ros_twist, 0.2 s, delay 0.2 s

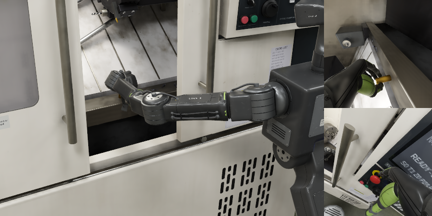R 295 30 823, 0 0 -100, 100 0 0, 96, tips 15 -12 123, 21 106 124, 4 106 125, -13 107 122, -28 104 102. L 697 386 286, 82 7 -56, -8 100 0, 14, tips 15 -34 123, 21 -62 125, 4 -63 124, -13 -59 122, -28 -61 110. Camera -953 1103 1159, 77 -43 -47, -47 -88 3

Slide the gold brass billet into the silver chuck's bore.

right_twist: {linear: {x: 0.000, y: 0.000, z: 0.000}, angular: {x: 0.00, y: 0.00, z: 0.00}}
right_gripper: {position: 0.096}
right_thumb: {thumb_x: 0.000, thumb_y: 0.000, thumb_z: 0.000}
right_index: {index_x: 0.000, index_y: 0.000, index_z: 0.000}
right_middle: {middle_x: 0.000, middle_y: 0.000, middle_z: 0.000}
right_ring: {ring_x: 0.000, ring_y: 0.000, ring_z: 0.000}
right_little: {little_x: 0.000, little_y: 0.000, little_z: 0.000}
left_twist: {linear: {x: 0.000, y: 0.002, z: 0.030}, angular: {x: 0.04, y: 0.00, z: 0.02}}
left_gripper: {position: 0.000}
left_thumb: {thumb_x: 0.000, thumb_y: 0.000, thumb_z: 0.000}
left_index: {index_x: 0.000, index_y: 0.000, index_z: 0.000}
left_middle: {middle_x: 0.000, middle_y: 0.000, middle_z: 0.000}
left_ring: {ring_x: 0.000, ring_y: 0.000, ring_z: 0.000}
left_little: {little_x: 0.000, little_y: 0.000, little_z: 0.000}
